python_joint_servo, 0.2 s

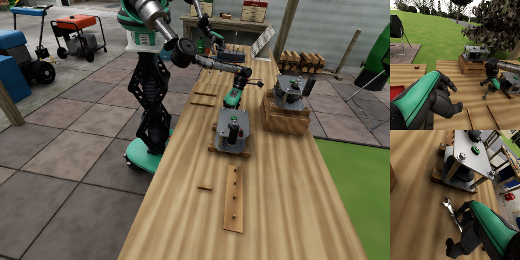R joints 44 37 -58 63 45 -96 149, 468 -351 865, 13 17 -98, -60 -77 -21, 39, tips 15 9 115, 15 84 116, 6 44 74, -10 41 66, -21 39 59. L joints 89 49 -115 127 19 -32 128, 391 -29 1087, -7 -69 -72, -99 11 0, 17, tips 15 -25 124, 15 -69 125, 7 -43 75, -10 -40 66, -21 -40 59. Torso joints 425. Base. Camera 206 -1237 1447, 5 78 -62, 100 -2 5
right.servo_j([0.760, 0.646, -1.007, 1.101, 0.782, -1.676, 2.602])
right.gripper.move(0.039)
right.move_thumb(0.015, 0.009, 0.115)
right.move_index(0.015, 0.084, 0.116)
right.move_middle(0.006, 0.044, 0.074)
right.move_ring(-0.010, 0.041, 0.066)
right.move_little(-0.021, 0.039, 0.059)
left.servo_j([1.559, 0.859, -2.000, 2.208, 0.333, -0.554, 2.226])
left.gripper.move(0.017)
left.move_thumb(0.015, -0.025, 0.124)
left.move_index(0.015, -0.069, 0.125)
left.move_middle(0.007, -0.043, 0.075)
left.move_ring(-0.010, -0.040, 0.066)
left.move_little(-0.021, -0.040, 0.059)
torso.move(0.425)
base.move(0.000, 0.000, 0.000)

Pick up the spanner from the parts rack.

right.servo_j([0.791, 0.599, -1.018, 1.033, 0.766, -1.665, 2.568])
right.gripper.move(0.040)
right.move_middle(0.006, 0.044, 0.073)
right.move_ring(-0.010, 0.041, 0.065)
left.servo_j([1.559, 0.859, -2.000, 2.208, 0.334, -0.553, 2.226])
left.gripper.move(0.016)
